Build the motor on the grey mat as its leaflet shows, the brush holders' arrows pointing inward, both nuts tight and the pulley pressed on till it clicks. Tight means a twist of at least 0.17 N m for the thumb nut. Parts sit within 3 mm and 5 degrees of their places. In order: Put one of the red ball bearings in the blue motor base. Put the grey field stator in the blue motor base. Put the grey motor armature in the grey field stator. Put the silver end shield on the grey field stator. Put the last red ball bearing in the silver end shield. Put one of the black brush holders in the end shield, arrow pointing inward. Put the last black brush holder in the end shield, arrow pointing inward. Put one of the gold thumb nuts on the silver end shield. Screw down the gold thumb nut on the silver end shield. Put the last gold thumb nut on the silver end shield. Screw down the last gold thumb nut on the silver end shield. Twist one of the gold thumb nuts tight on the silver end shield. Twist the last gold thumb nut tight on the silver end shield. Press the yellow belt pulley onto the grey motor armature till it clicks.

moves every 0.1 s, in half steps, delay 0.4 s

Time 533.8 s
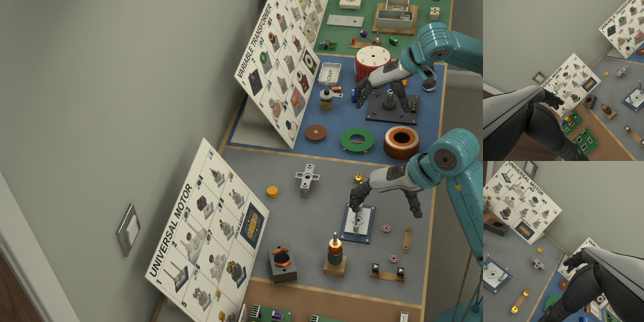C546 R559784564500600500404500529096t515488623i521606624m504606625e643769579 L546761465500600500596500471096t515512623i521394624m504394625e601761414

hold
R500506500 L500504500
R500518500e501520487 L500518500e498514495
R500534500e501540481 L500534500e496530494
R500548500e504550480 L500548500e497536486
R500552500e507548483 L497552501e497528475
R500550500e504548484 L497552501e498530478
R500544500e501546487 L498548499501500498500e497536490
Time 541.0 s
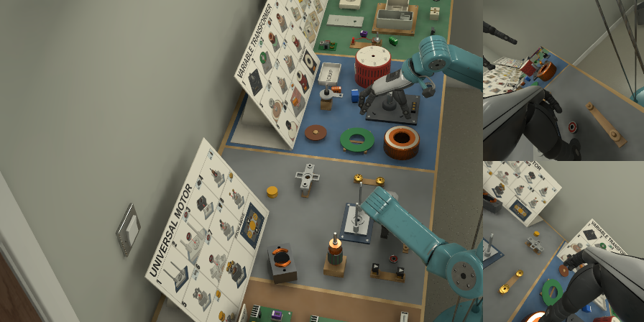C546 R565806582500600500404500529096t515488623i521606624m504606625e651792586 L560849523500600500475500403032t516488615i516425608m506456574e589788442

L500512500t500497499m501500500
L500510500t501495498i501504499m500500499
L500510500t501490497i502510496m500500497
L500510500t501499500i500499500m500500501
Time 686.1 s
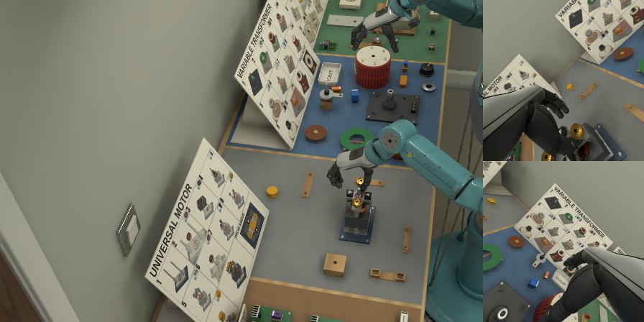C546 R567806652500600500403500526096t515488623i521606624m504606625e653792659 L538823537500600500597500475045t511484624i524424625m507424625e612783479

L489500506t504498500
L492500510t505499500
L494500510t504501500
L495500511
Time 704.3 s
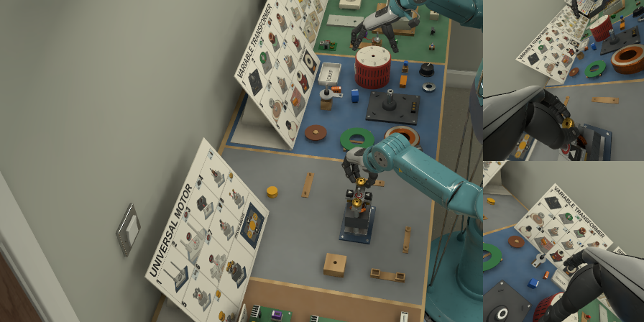C546 R567806652500600500403500526096t515488623i521606624m504606625e653793659 L544823538499600500560500420025t521474624i522434625m505435624e604766464

L501502503501430498500t499500500
L500498500500410500500t499500500
L498498499499406502500
L498498499499406502500
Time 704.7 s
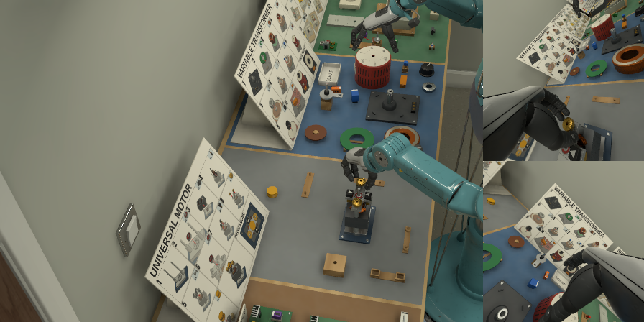C546 R567806652500600500403500526096t515488623i521606624m504606625e653793659 L544823538499600500563500423031t516477625i523431625m506430625e604766464

L498500499499412502500
L500500500497444501500
L502500501498478499500
L500500500
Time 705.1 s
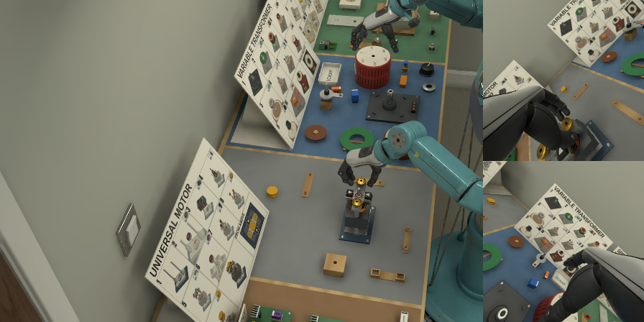C546 R567806652500600500403500526096t515488623i521606624m504606625e653793659 L544823538500600500597500475031t515477625i524430626m506430625e612778472

hold
hold
hold
Lt500494500i500507500m500505500
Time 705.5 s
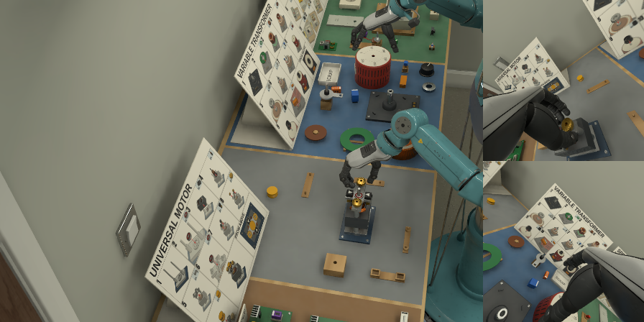C546 R567806652500600500403500526096t515488623i521606624m504606625e653793659 L544823538500600500600500508031t515477625i524430626m506430625e615787485

hold
Lt500494500i500507500m500505500
Lt500498500i500507500m500505500
Lt500500499i500507500m500505500
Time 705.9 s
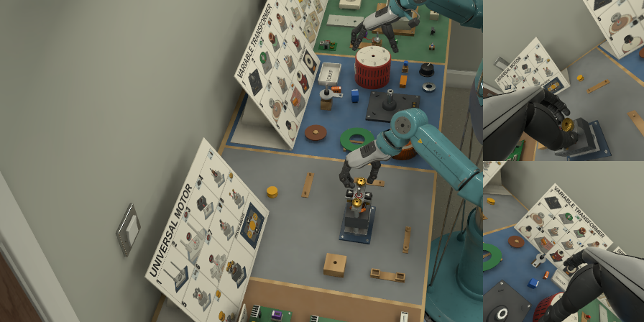C546 R567806652500600500403500526096t515488623i521606624m504606625e653793659 L544823538500600500600500508031t515476625i524430626m506431625e615787485

Lm500505500
L500500500500516500500t500492498i499505498m500503499
L502500501500542500500t502478494i498510496m500507496
L502500501500562500500t503466487i497516493m499512493
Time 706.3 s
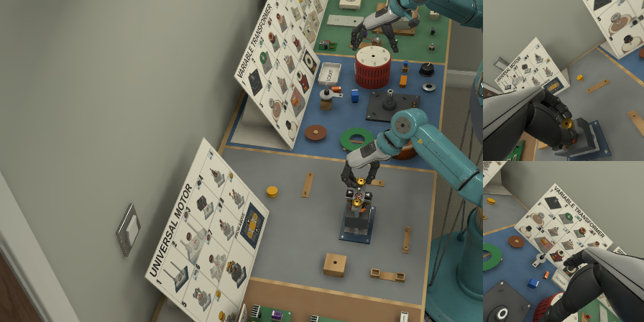C546 R567806652500600500403500526096t515488623i521606624m504606625e653793659 L544823538500600500600500508019t515472625i524439626m506437626e615787485

L500500500500568500500t503464485i496518492m499515492
L498500499500570500500t501466485
L499500497500570500500
L499500497500570500500t497468486i496518493
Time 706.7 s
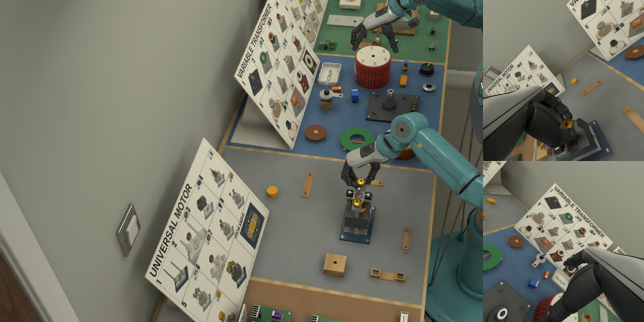C546 R567806652500600500403500526096t515488623i521606624m504606625e653793659 L544823538500600499599500489015t517470624i525441626m506439625e615785481

L499500497502570501500t495469486
L497500497502554501500
L492498493500526500500t491474488i498514494m500516492
hold
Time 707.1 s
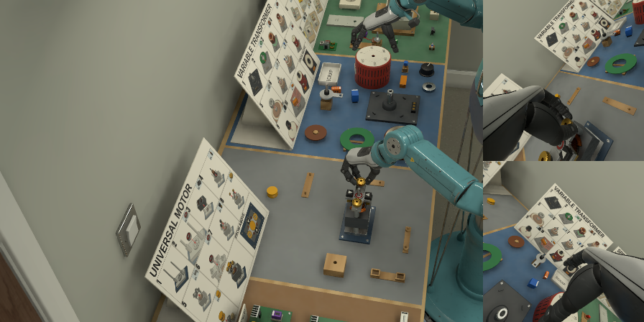C546 R567806652500600500403500526096t515488623i521606624m504606625e653793659 L544823538500600499581500442010t523467624i524442625m505440624e609774468

Lt495483491i497513494m500516493
Lt495482491
Lm499516493
L492500488497500501500t494482491i498516493m498517492
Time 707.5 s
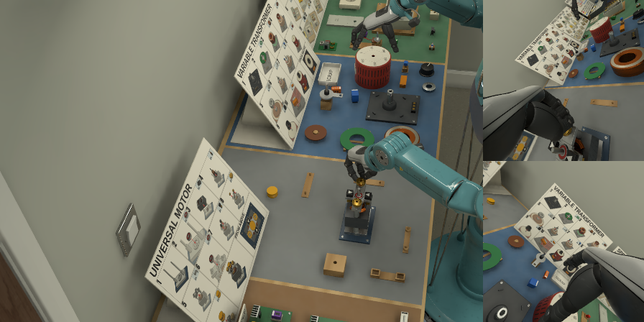C546 R567806652500600500403500526096t515488623i521606624m504606625e653793659 L545823540500600501560501420000t524453619i524448624m505441624e604766464

hold
L494500487t494482491
L496494488t493481490i492517493m501516492
L496486488
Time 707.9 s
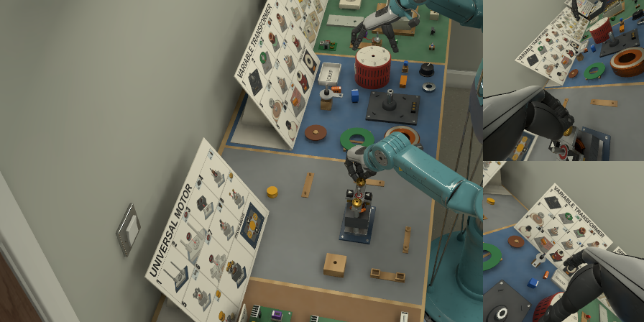C546 R567806652500600500403500526096t515488623i521606624m504606625e653793659 L545823540500600501560501420000t526452619i522446625m505442625e603766464

L496476488t493481490m500517491
L498468488t493481490i492519492
L502478490m497516492
L501490498t497481490i494521491m499505499
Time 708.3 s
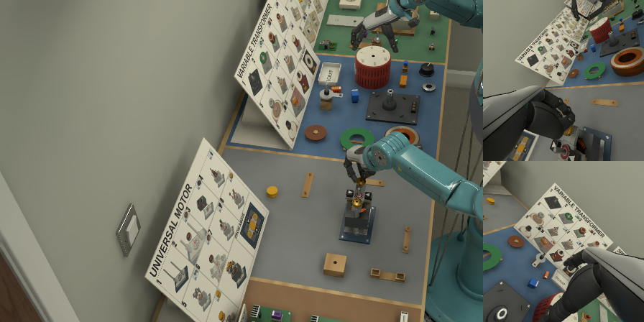C546 R567807652500600500403500526096t515488623i521606624m504606625e653793659 L544822540500600501559501419000t527452619i528445626m506442625e603766464

L499500502i498523490m500500501
Lm500500501
Lt499481490m500501500
Li493521491
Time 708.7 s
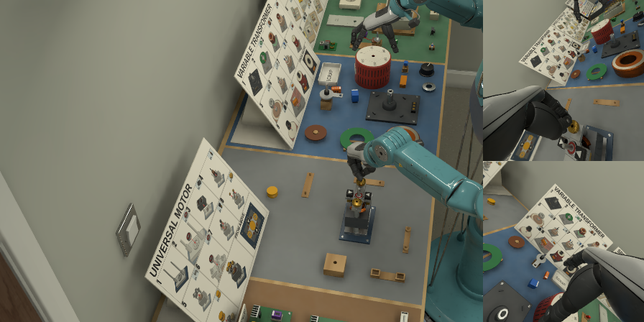C546 R567806652500600500403500526096t515488623i521606624m504606625e653793659 L544817538500600500560500420000t521450619i520444626m505459617e603763462

Lt502483490m500502499
Lt502482490i493517492
Lt502489494i495512494m500497501
Lt501510503i499495500m501485505
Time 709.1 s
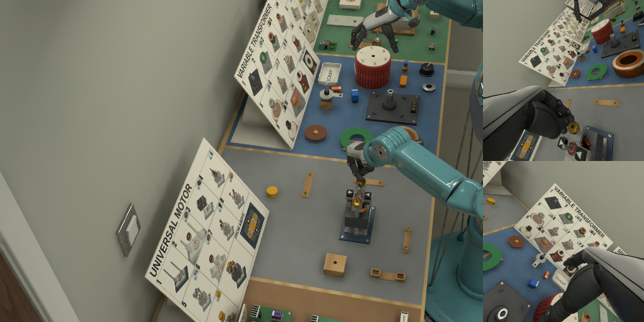C546 R567806652500600500403500526096t515488623i521606624m504606625e653793659 L544818538500600500560500420000t517447619i526448625m505459618e602763462

Lt501527507i501480502m500478506
Lt499532508i501481502m501478507
Lt499530508
Lt498527506i499488501m501483506
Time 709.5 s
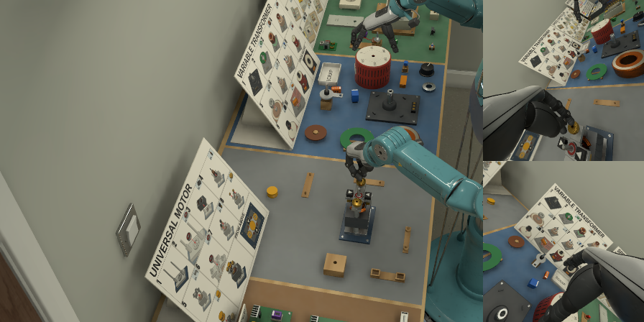C546 R567806652500600500403500526096t515488623i521606624m504606625e653793659 L544818538500600500560500420000t515444617i524453624m505458618e602763462

Lm501490501
hold
hold
hold
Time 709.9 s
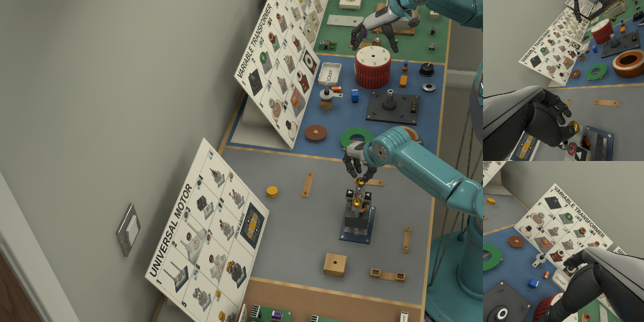C546 R567806652500600500403500526096t515488623i521606624m504606625e653793659 L544818538500600500560500420019t515470624i525434626m506437625e602763462

L500496500500490500500
L500490500500474500500
L500486500500456500500
L500488500500442500500
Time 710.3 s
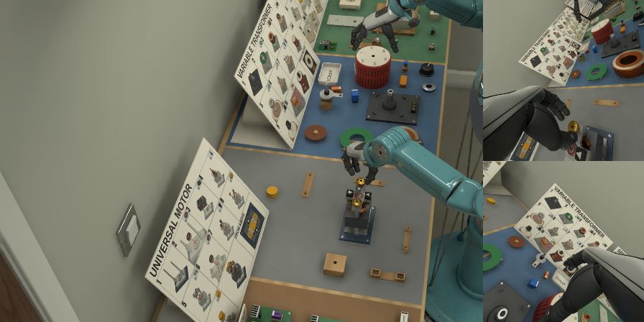C546 R567806652500600500403500526096t515488623i521606624m504606625e653793659 L544818538500600500560500420032t515476624i524430625m506430625e602763462

L500490500500434500500
L500494500500432500500
L500498500500430500500
L500500500500430500500
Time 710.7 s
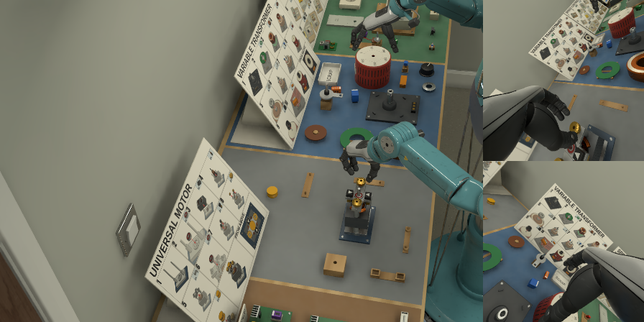C546 R567806652500600500403500526096t515488623i521606624m504606625e653793659 L544816538500600500576500436032t515477624i524430625m506429625e604765463

L502510501498436499500
L502524501498444499500
L500536500497462501500
L500542500497484501500
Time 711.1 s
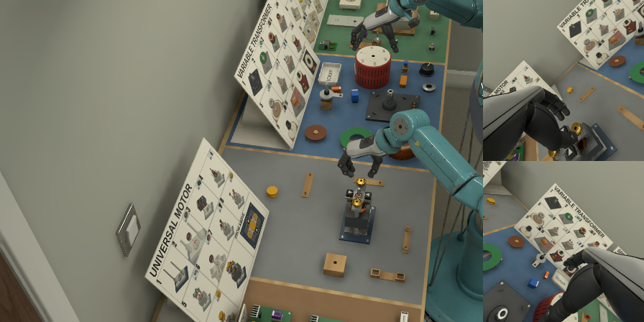C546 R567806652500600500403500526096t515488623i521606624m504606625e653793659 L544814538500600501598500480032t515477624i524430625m506429625e609776471

L502532501
L500514500500500500500
hold
hold
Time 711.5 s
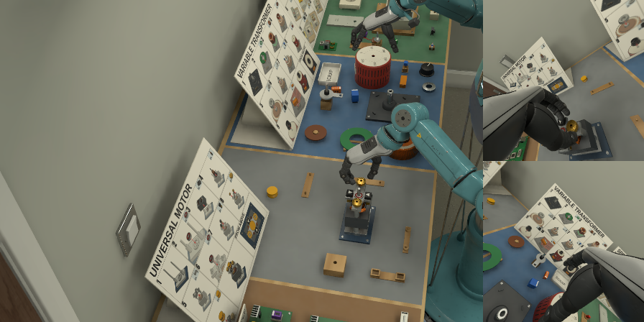C546 R567806652500600500403500526096t515488623i521606624m504606625e653793659 L544820538500600500599500515032t515477624i524430625m506429625e611785483

hold
Lt500496500i500504500m500503500
Lt500495500i500505500m500504500
Lt500495500i500505500m500504500
Lt500496500i500505500m500504500
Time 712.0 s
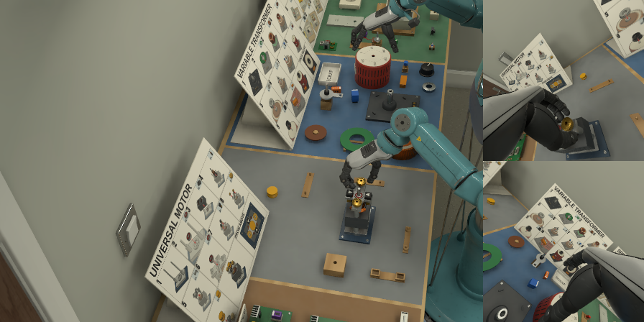C546 R567806652500600500403500526096t515488623i521606624m504606625e653793659 L544823538500600500599500515032t515477624i524430625m506429625e613786484

Lt500496500i500505500m500504500
Lt500501500i500505500m500504500
Li500501500m500504500
Lm500505500
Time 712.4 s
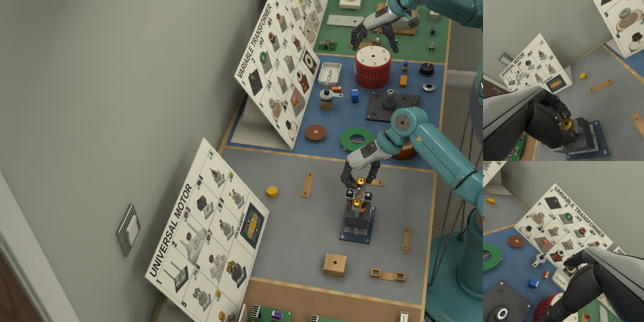C546 R567806652500600500403500526096t515488623i521606624m504606625e653793659 L544823538500600500599500515023t515472624i524435625m506433625e613786484

L502500501500508500500t500498500i500502500m500501500
L502500501500530500500t501484496i499509497m500506497
L502500501500552500500t503474491i498514495m499511494
L500500500500562500500
L500500500500564500500t501475490i497514495m499511495
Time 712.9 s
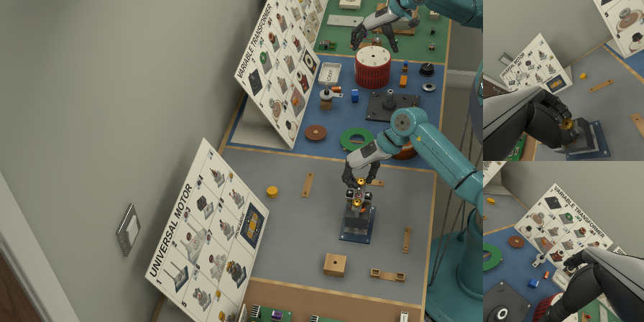C546 R567806652500600500403500526096t515488623i521606624m504606625e653793659 L544823538500600500599500515020t515473624i524438626m506438625e613786484

L500500500500564500500t499473489i496516494m500512495
L499500502503562499500t498470487i496518493m500513494
L500498500501562498500t496470487
L501498498500562500500
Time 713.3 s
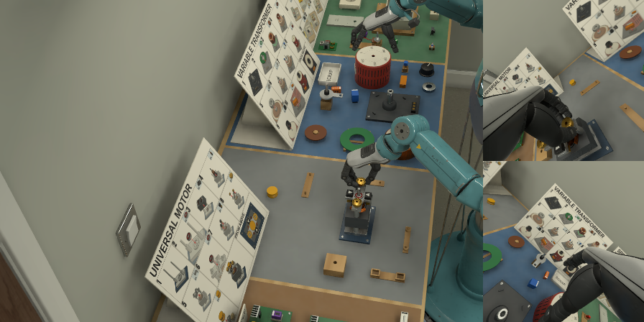C546 R567806652500600500403500526096t515488623i521606624m504606625e653793659 L544823538500600499599500484014t518469624i525440625m506440624e611780475

L499500497500564500500t493472487m500514493
L498498499502556501500
L497498497500532500500
Lt490476489i498511495m501516492
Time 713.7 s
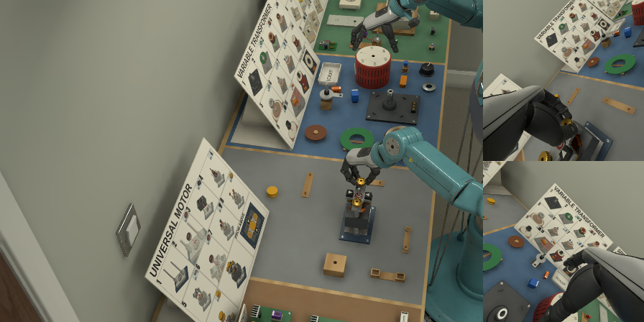C546 R567806652500600500403500526096t515488623i521606624m504606625e653793659 L544823538500600500581500442011t522467623i524441625m505440624e606769465

hold
Lt488478489i498508496
hold
Lt488478490i499505498
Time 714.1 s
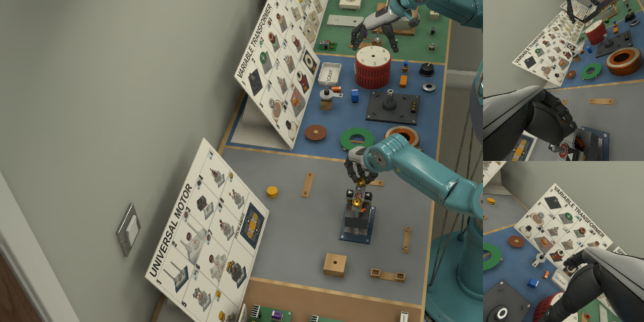C546 R567806652500600500403500526096t515488623i521606624m504606625e653793659 L545823539500600501555501416004t523462622i523447623m504439624e601762462

L496502498500500500500
hold
L493500495t490480490i499505497m499516492
Lt491478489i498508497m499519491
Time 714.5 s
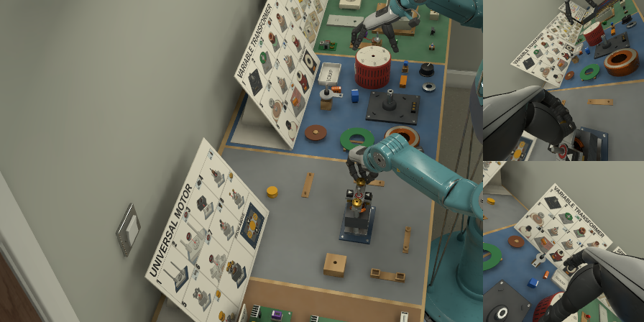C546 R567806652500600500403500526096t515488623i521606624m504606625e653793659 L546823539500600501554500416003t521461622i522449622m506439625e601762462

L498502499500500500500
L496500498m497518492
Lt504474488i499509497m495514494
Lm496511495
